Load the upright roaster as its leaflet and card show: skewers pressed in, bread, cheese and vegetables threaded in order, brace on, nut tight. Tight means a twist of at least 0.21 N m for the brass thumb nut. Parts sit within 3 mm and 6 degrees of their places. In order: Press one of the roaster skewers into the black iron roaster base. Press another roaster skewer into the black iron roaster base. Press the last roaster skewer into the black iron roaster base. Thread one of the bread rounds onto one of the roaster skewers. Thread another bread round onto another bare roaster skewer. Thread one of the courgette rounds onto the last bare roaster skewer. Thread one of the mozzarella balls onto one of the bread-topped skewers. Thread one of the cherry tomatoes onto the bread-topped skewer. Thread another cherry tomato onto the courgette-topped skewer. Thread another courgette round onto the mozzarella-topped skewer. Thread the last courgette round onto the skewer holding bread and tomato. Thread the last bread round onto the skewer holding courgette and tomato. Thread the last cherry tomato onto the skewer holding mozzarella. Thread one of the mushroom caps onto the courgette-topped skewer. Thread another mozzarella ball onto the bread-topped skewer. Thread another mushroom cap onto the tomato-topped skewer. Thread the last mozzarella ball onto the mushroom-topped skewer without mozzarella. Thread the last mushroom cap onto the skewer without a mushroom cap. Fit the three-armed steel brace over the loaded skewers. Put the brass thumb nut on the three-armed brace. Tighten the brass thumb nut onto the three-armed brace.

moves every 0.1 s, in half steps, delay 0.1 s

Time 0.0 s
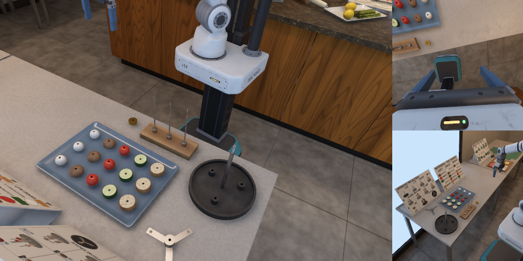C545 R425604471501600500418500557110e501509510

hold
B504500500
B513500500
B524500500
B533500500
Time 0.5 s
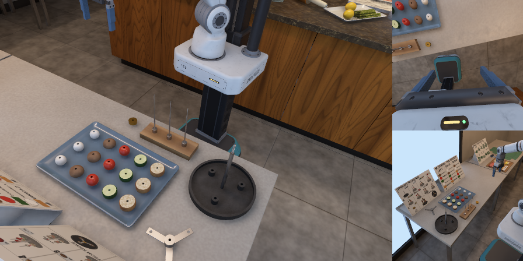C545 R423604469500600500418500557110e500509508

B539500500
B539500500
B535500500
B526500500
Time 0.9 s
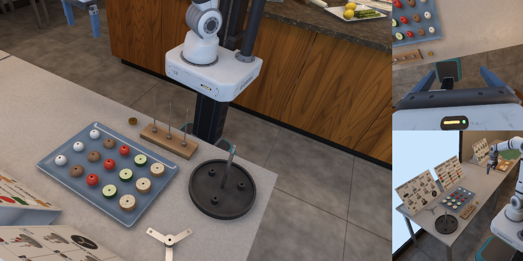C545 R414605456501600500418500557110e492509496

B514500500
hold
hold
hold
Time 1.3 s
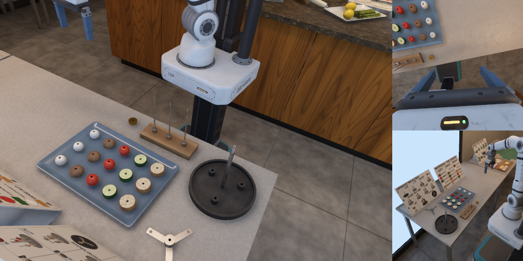C545 R412604452500600500418500557110e488509491

hold
hold
hold
hold
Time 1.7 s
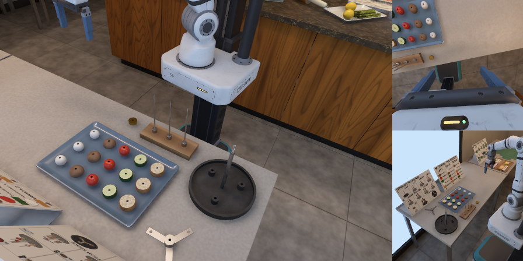C545 R411604452501600500418500557110e488509491

R509502495500500500494
R522506489500500500487
R537510480
R550514474500500500492
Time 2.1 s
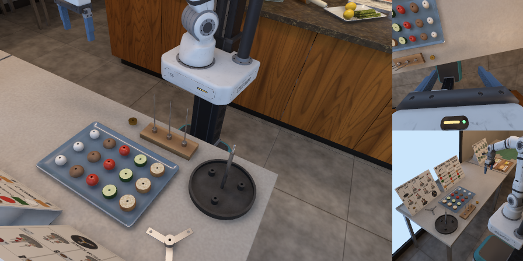C545 R416606450500600500418500557097e490509491

R565516466
R576518459500500500493
R578520454
R579520452500500500494
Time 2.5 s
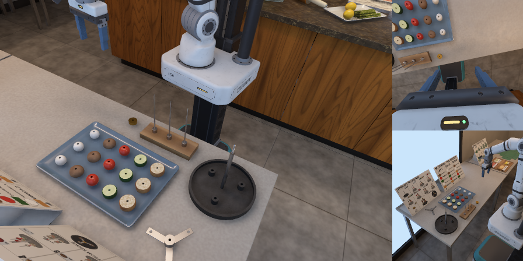C545 R430609442500600501418500557085e496508492

R583522452
R586522455498500498494
R584518454
R578516454498500498494
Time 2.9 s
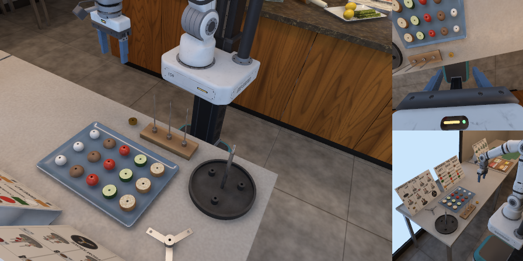C545 R445613433500600501418500557072e500507492

R568516460
R554516469500500500494
R539512479
R526506483
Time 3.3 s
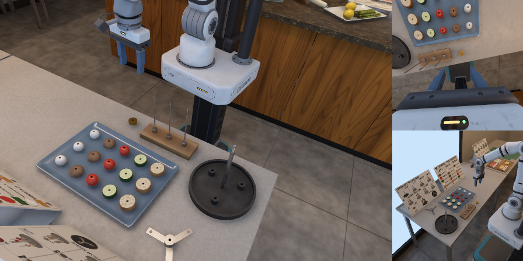C545 R459617426500600501418499557060e502507491

R513502492
hold
hold
R500500500
R502500498500500500495
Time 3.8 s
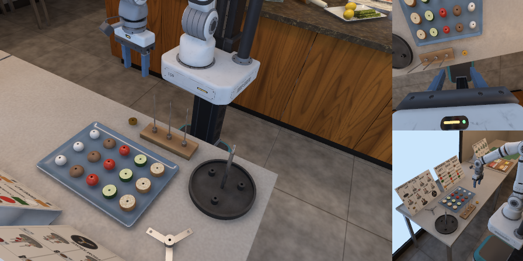C545 R461617425500600500418500557060e502507490

R511502495
R519504490500500500492
R535508482
R547514476500500500495
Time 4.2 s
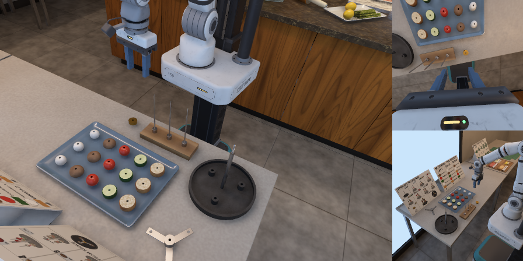C545 R464618423500600500418500557052e503507490

R565518466
R576522459500500498496
R581524452
R581524450498500500496
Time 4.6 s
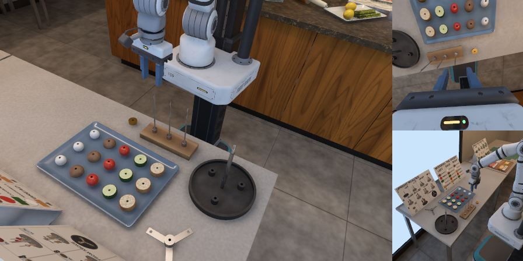C545 R475621417500600501418500557043e503508486

R581524450498500500500
R580520456498500498495
R570518460
R557514467500500498496
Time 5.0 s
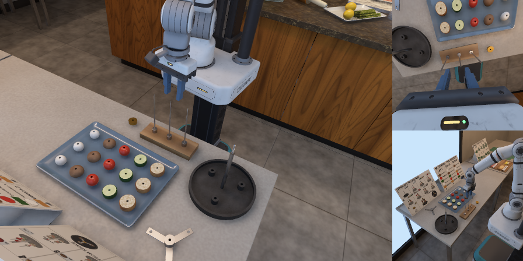C545 R492626408500600501418500557034e505509478

R541510477
R528506487
R515502496498500500500
hold
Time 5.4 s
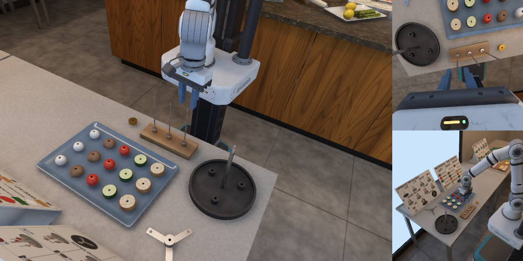C545 R501628403500600501418500557030e507510473

hold
hold
hold
R500506500500500500497
R498514502500500500495
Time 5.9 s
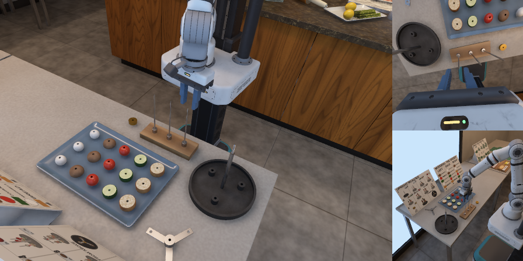C545 R502628403500600500418500557030e508510474

R498524504500500500505
R499532506500500500497
R501544506
R501552504500500500494
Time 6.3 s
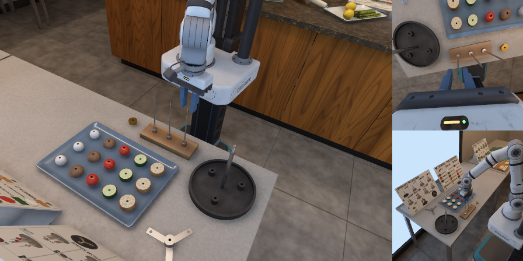C545 R502633403501600500418500557025e507511471

R500550502
R498540500
R498530500
R500520500
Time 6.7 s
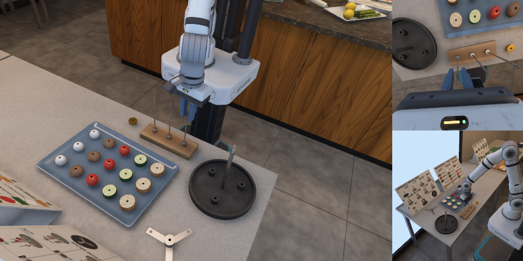C545 R502643404501600500418500557019e507514464

R500510500
R500502500500500500503
hold
hold
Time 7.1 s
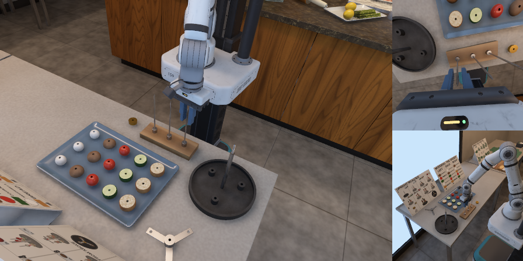C545 R502646404501600500418500557019e506515461

R500500500500500500495
hold
hold
hold
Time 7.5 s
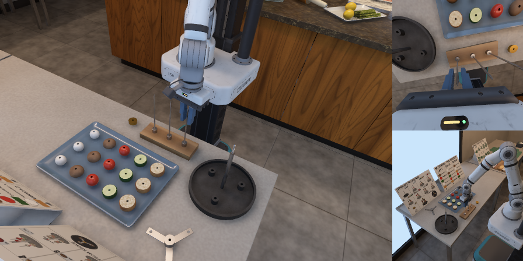C545 R502646404501600500418500557017e506515461

R500500500500500500484
hold
hold
hold
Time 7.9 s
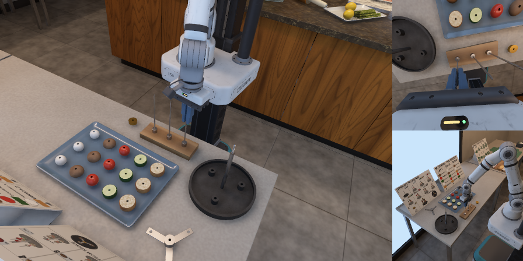C545 R502646404501600500418500557004e506515461

hold
hold
R500490500
R500480498
R500468498
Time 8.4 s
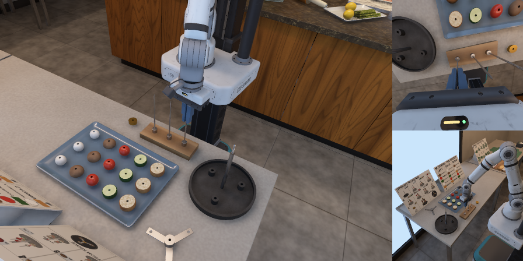C545 R502644403501600500418500557003e507514463

R500458498
R501442494
R502434482
R503448458
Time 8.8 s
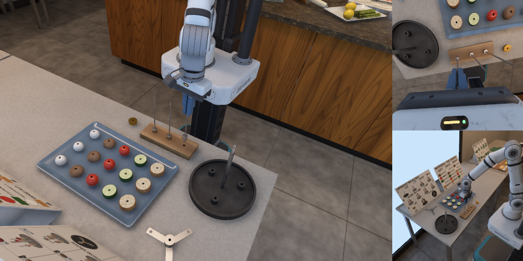C545 R502633402501600500418500557003e507512470

R505470432
R505486416
R505490412
R507496412
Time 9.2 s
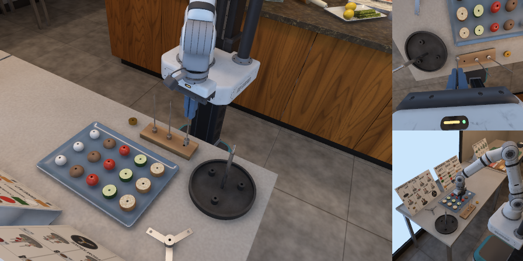C545 R503629388501600501418500557003e507514464

R509502412
R519506412
R529506417
R540506424
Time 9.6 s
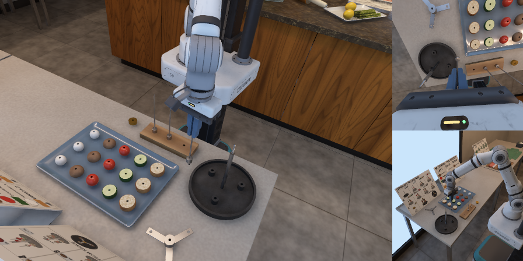C545 R507629368500600501418500557003e509522447

R549506434
R555508445
R558512455
R553514466
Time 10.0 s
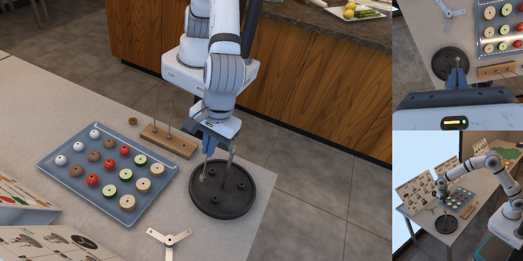C545 R518631356500600501418500557003e513529438

R544512473
R533508482
R522504489
R511504495
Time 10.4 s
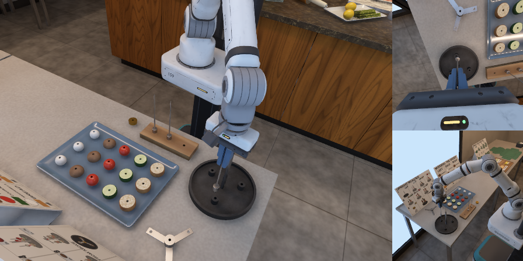C545 R525633352500600501418500557003e516532435

hold
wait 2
R500502502
R500508502
R502514502
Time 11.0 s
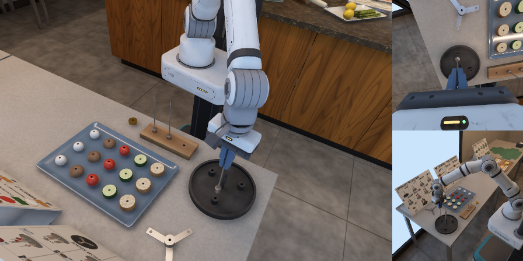C545 R526634352501600500418500557003e517533434

R504520502
R504522502
R503522504
R501516504
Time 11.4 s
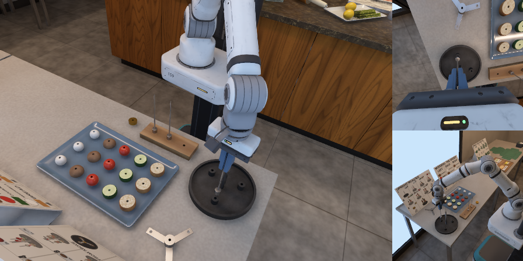C545 R526638353501600500418500557003e518534433

R502512502
hold
hold
R500500500
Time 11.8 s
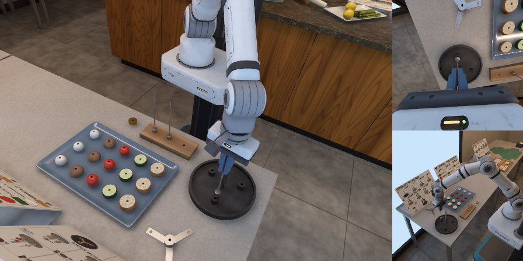C545 R527640353501600500418500557003e518535432

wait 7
R498502500
R498504498
hold
R498504498
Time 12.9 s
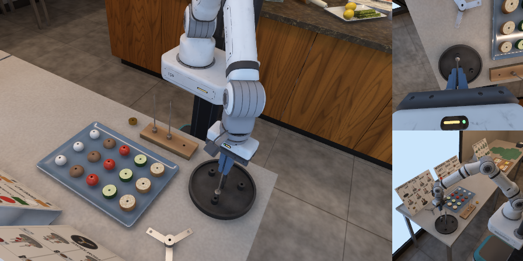C545 R526640353501600501418500557003e518535432

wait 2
R500502500
R500500498
R500498498
R500496498
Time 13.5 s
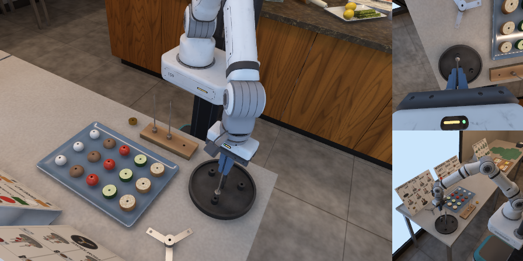C545 R526640353501600501418500557003e518535432

R500494500
hold
hold
hold
R498500502
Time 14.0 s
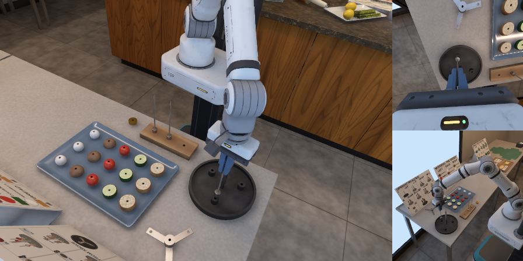C545 R526640352501600500418500557003e518535432

hold
hold
hold
hold
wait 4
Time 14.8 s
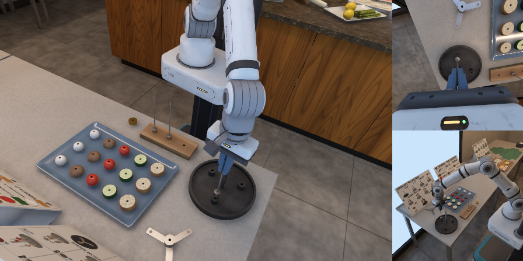C545 R526640353501600500418500557003e517535432

R498500500
R498502500
R500506500
R502508502
R502508502
R500506500
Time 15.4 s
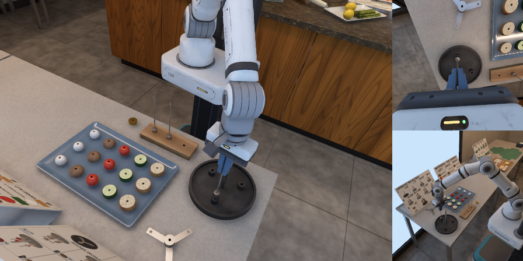C545 R526641353500600500418500557003e517535432

R500506500
R500504500
hold
hold
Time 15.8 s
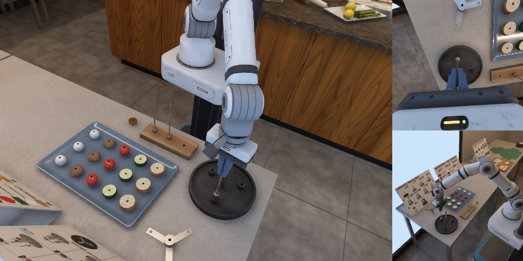C545 R526642353501600500418500557004e518536431

hold
R500502500
R500504502
R500508502
R500508500
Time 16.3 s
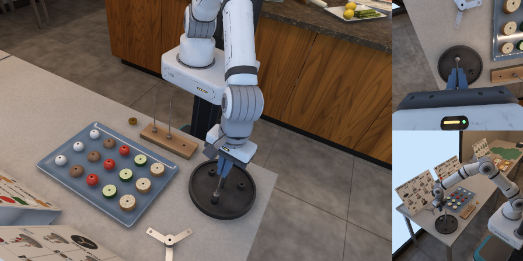C545 R526643353501600500418500557004e518536431

R500510500
R500512502
R500510502
R500512502
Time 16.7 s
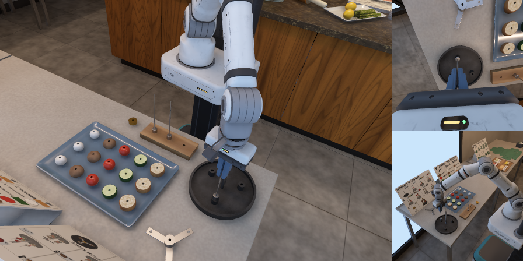C545 R526644353501600500418500557004e518536431

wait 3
R500514502
R500516502
R500520500
R502524500
hold
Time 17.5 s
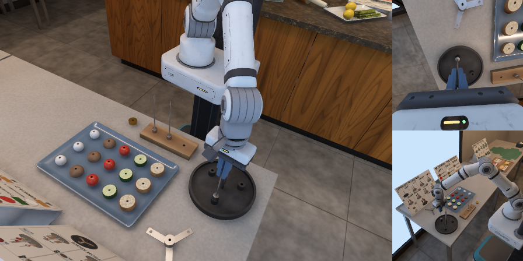C545 R526644352501600500418500557004e518537430

R502526502
R502526502
hold
hold
R502522502
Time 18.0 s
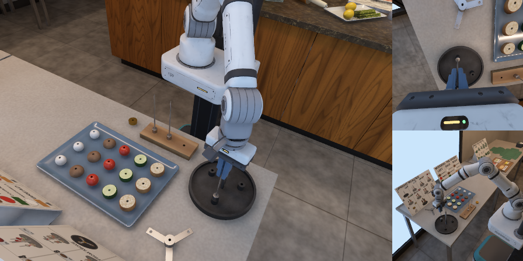C545 R526645352500600500418500557004e518537430

R500518502
R500512502
R500506502
R500500502
R502494502
R502492502
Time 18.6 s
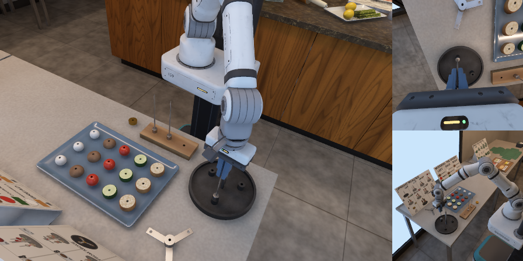C545 R526645352500600500418500557004e518536431

R502488502
hold
hold
hold
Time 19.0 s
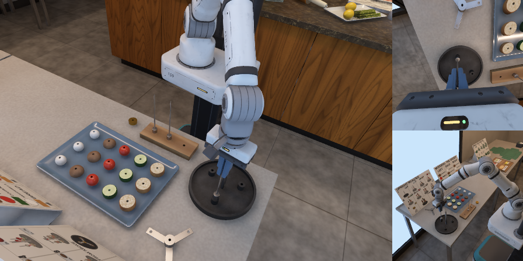C545 R526643353500600500418500557004e518536431

hold
R500504500
R500508502
R500512502
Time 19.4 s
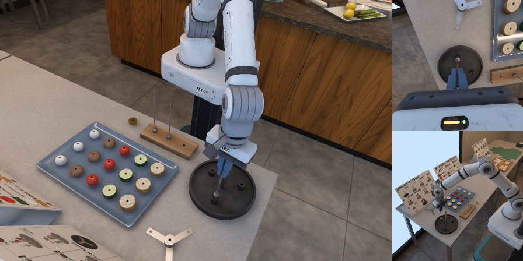C545 R526643353500600500418500557004e518536431

R502512502
R502514502
R502520502
R502524502
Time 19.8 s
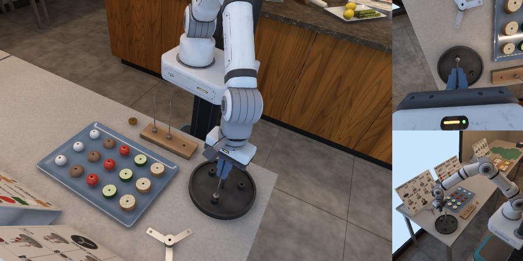C545 R526645353500600500418500557004e518537430

R502530502
R502534502
R501534504
hold
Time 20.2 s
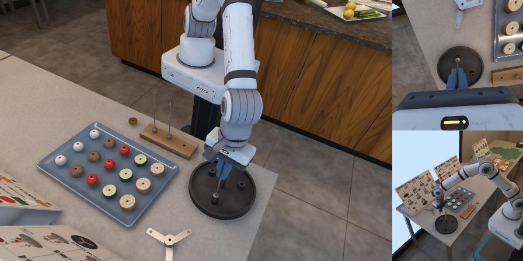C545 R526646353500600500418500557004e518537430

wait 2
R500520502
R500518502
R498512502
R498508502
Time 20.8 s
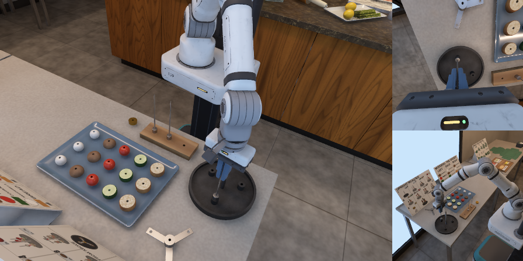C545 R526646353500600500418501557004e518537430

R498502502
R498496502
R498494502
R498492502
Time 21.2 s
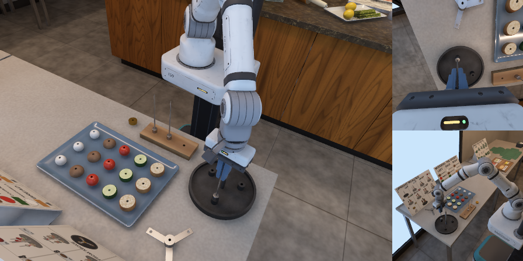C545 R526646353500600500418500557004e518537430

R498490502
hold
hold
hold
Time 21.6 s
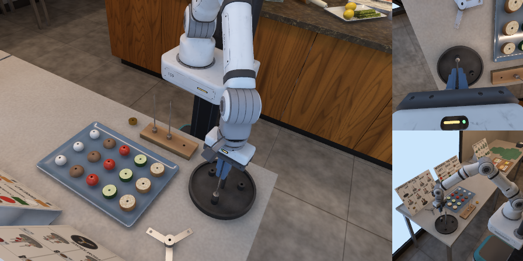C545 R526645353501600500418501557004e517537431

R500504502
R502506502
hold
hold
hold
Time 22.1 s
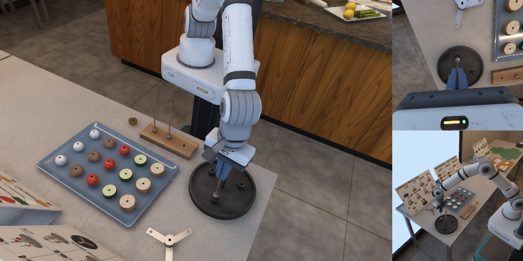C545 R526646353500600500418500557004e518537430

R500502500
hold
R500502500
hold
hold
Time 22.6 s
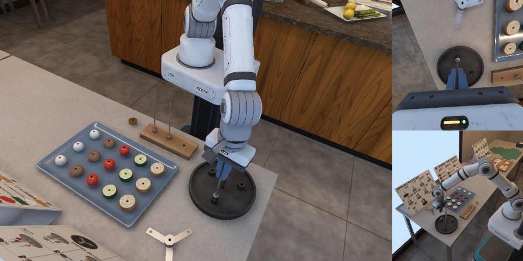C545 R526646353500600500418500557004e518537430

R498502502
hold
hold
R500506502
R500508500
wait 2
